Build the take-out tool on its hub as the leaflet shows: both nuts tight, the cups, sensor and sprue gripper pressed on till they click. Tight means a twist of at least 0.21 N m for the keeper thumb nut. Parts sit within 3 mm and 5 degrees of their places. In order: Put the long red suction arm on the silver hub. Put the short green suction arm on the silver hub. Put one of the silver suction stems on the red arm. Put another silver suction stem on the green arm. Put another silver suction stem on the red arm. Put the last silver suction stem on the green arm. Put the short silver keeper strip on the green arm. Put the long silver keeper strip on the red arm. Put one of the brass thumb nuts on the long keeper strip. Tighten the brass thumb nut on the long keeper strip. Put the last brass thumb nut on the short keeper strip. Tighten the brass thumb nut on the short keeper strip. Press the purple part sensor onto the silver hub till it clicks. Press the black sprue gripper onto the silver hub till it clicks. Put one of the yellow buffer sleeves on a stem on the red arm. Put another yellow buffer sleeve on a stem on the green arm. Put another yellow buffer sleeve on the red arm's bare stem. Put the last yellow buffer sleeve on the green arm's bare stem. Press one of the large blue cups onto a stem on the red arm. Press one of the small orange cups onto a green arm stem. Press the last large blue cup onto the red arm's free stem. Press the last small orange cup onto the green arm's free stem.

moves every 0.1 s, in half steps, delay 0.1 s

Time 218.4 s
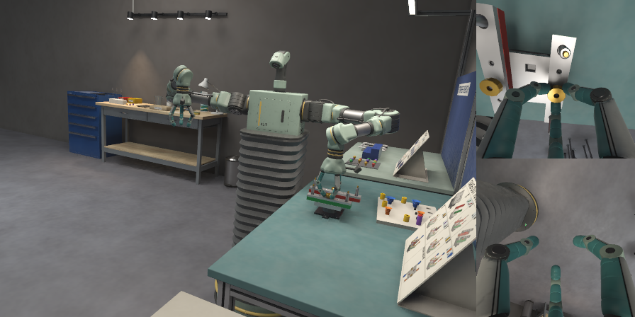C513 R434561687500600500406500535063t500461647i534520647m466520647e415529750 L599605578500600500508500400024t500521646i516491646m482490646e658532613

L498496504500640500500m519510489
L500496504500604500500i480511488
L500496504500562500500t500485493m518510490
hold
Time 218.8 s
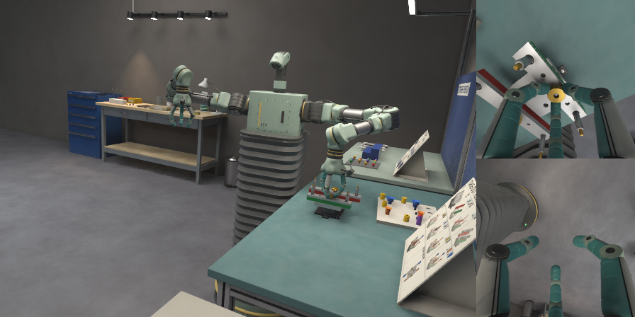C513 R434561687500600500406500535063t500461647i534520647m466520647e415529749 L599605577500600500439500420024t500520646i516491646m482490646e658529613

Li481511489
hold
hold
L498496504502502501500t500483491i478512486m520511488
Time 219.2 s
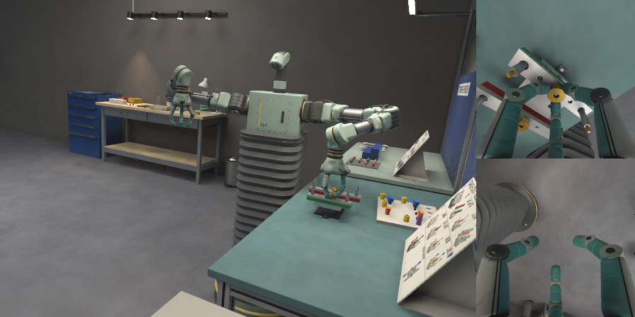C513 R434561687500600500406500535063t500461647i534520647m466520647e415529749 L599605577500600500430500428024t500520646i516492646m482490646e658529613

L498496504502506501500t500479489i473514482m525514484
L498496505500518500500
L499496506500534500500t500479489i473515481
L499496506500560500500
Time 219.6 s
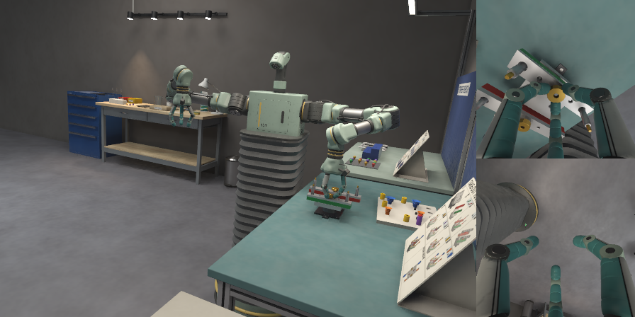C513 R434561687500600500406500535063t500461647i534520647m466520647e415529749 L599605577500600500428500431023t500520646i516491646m483490645e657529613

L499496506500584500500
L499496506500600500500
L499496506501604498500
L499494506501592498500
